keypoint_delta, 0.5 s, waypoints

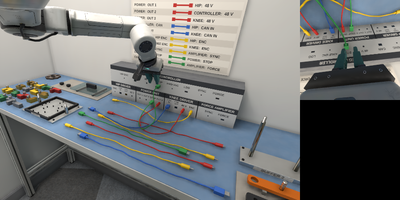R 28 246 717, 22 80 55, -94 1 35, 23. Base. Camera 407, 2 44 90, 100 -4 0

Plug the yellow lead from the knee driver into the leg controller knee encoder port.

R464502486455501524450502493 B500500500
